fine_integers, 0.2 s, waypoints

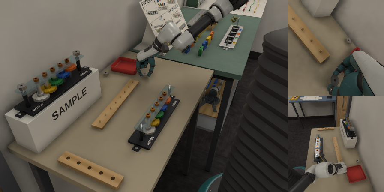R 302 -555 23, 0 0 -100, 84 -54 0, 10, tips 15 29 124, 15 65 125, 7 43 64, -10 41 57, -21 42 52. Base. Camera 765 300 608, -38 -71 -59, -88 47 0
30238,-55487,2316,27518,15140,-38,1035,1512,2869,12434,1501,6464,12543,683,4344,6393,-957,4083,5726,-2148,4161,5155,0,0,0

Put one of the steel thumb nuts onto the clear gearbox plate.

30270,-55454,3116,27522,15146,-36,0,1622,3686,12229,1613,5672,12333,682,4445,6339,-1011,4179,5687,-2115,4165,5138,1,0,2
